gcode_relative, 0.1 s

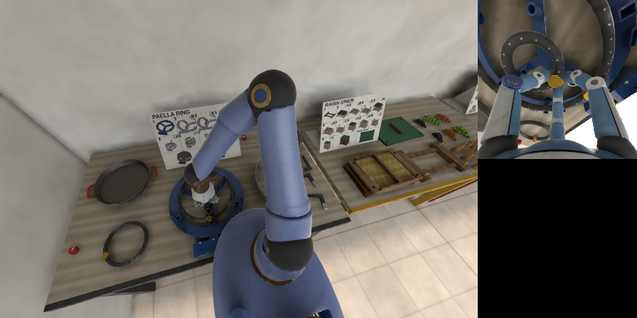R 340 191 93, 9 0 -100, -100 0 -9, 17, tips 0 -21 146, 13 8 145, -11 7 146. Base. Camera 11 133 808, 57 -15 -81, -25 -97 0

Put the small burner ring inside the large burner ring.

G91 G1 X-0.2 Y-0.3 Z-0.4 A0.0 B0.0 C0.0 S2.2
M100 (index) 1.1 -0.1 0.0
M100 (middle) -0.8 -1.0 1.3
